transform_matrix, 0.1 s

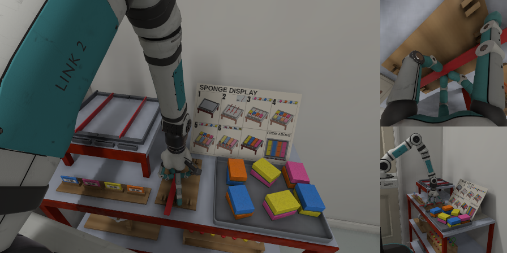R 499 -10 19, 0 0 -100, -13 99 0, 19, tips 0 -17 132, 104 -34 137, 10 14 132, -10 14 133, -102 -33 139. Base. Camera 99 -156 596, 76 20 -62, 29 -96 5
matrix: -0.991 -0.133 0.001 0.499 -0.133 0.991 0.001 -0.010 -0.001 0.001 -1.000 0.019; gripper: 0.019; thumb: 0.000 -0.017 0.132; index: 0.104 -0.034 0.137; middle: 0.010 0.014 0.132; ring: -0.010 0.014 0.133; little: -0.102 -0.033 0.139
base: 0.000 0.000 0.000

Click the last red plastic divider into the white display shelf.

matrix: -0.991 -0.133 0.000 0.501 -0.133 0.991 0.001 -0.015 0.000 0.001 -1.000 0.020; gripper: 0.003; thumb: 0.000 -0.013 0.129; index: 0.103 -0.034 0.138; middle: 0.007 0.010 0.129; ring: -0.008 0.011 0.130; little: -0.103 -0.034 0.137
